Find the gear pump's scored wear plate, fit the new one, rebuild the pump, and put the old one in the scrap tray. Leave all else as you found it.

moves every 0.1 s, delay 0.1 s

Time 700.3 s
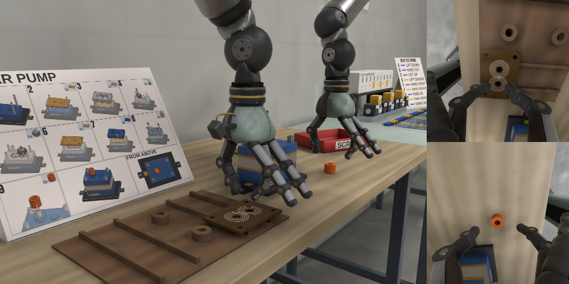C513 R577555487499600499575500433074t500454645i523603629m500545647r477601631e616439534 L516553411499600499426500567024t500521645i523397629m500480646r477397629e480440360

Rt500488500m500511500
Rt500495500m500499500r500502498
R500505500t500509500m500492500
R498511500501500500500t500515500m500489500
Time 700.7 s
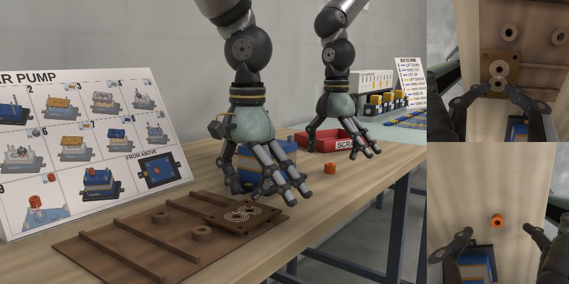C513 R576556487499600499574500433084t500447645i523603629m500549647r477601631e616440533 L516553411499600499426500567024t500521645i523397629m500480646r477397629e480440360

R499514499m500489500
R501515499t500507500m500489500
R502513500m500489500
R502509499t500503500m500495500
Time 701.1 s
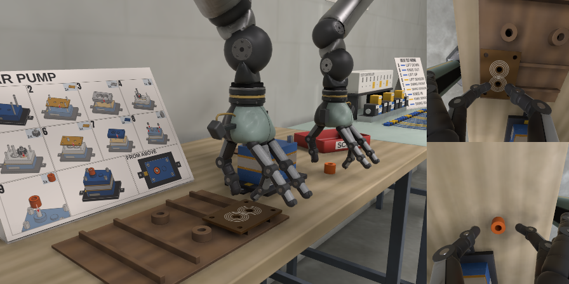C513 R576563487500600500575500433060t500459645i523603629m500536647r477600631e615444532 L516553411499600499426500567024t500521645i523397629m500480646r477397629e480440360

R501505499t500504500m500495500
R501504500t500505500
R501503500t500505500
Rt500505500
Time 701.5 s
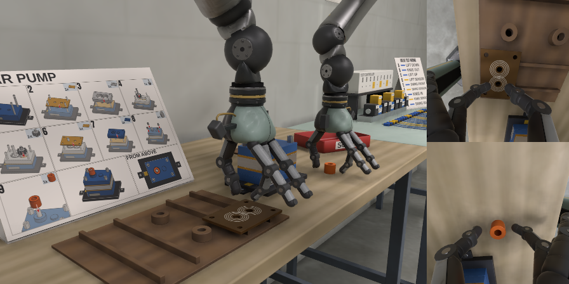C513 R576565487500600500574500433051t500463645i523603629m500532647r477600631e615446532 L516553411499600499426500567024t500521645i523397629m500480646r477397629e480440360

Rt500502499m500496499r500502498
Rt500506499i500497503m500491498r500500499
Rt500502500i500500501m500500499r500503497
Rm500503500r500503498
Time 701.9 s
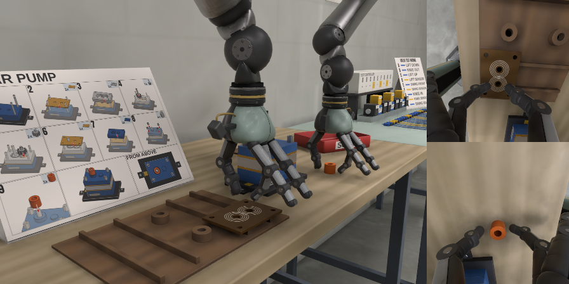C513 R576565487499600500575500433041t500468645i523602630m500526646r477598633e615446532 L516553411499600499426500567024t500521645i523397629m500480646r477397629e480440360

Rt500501500m500501501r500504496
Rt500504500i500501499m500496501
Rt500505500r500502498
Rt500505500m500495500
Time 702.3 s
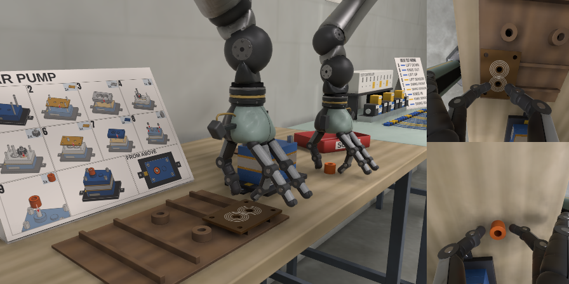C513 R576565487499600500575500433038t500470645i523601630m500526647r477602630e615446532 L516553411499600499426500567024t500521645i523397629m500480646r477397629e480440360

R501500500t500505500m500495500
Rt500505500m500495500
Rt500505500m500495500
Rt500505500m500495500
